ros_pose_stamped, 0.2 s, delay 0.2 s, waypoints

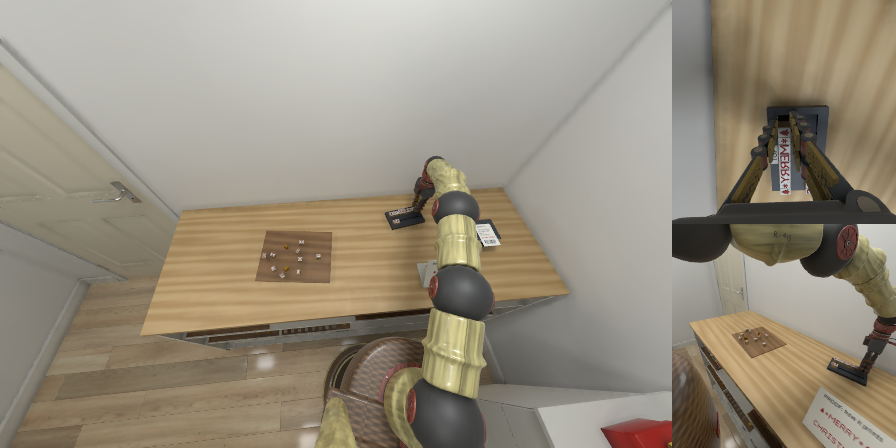R 848 3 892, -1 0 -100, -85 -52 1, 19. Base. Camera 52 210 1833, 53 14 -84, 26 -96 0
pose: {position: {x: 0.8480, y: 0.0031, z: 0.8924}, orientation: {x: 0.872, y: -0.489, z: -0.006, w: 0.004}}
gripper: {position: 0.0191}
base: {forward: 0.0000, left: 0.0000, turn_left: 0.000}

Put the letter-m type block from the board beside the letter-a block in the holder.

pose: {position: {x: 0.8478, y: 0.0036, z: 0.8915}, orientation: {x: 0.872, y: -0.490, z: -0.003, w: -0.001}}
gripper: {position: 0.0283}
base: {forward: 0.0002, left: 0.0006, turn_left: 0.000}
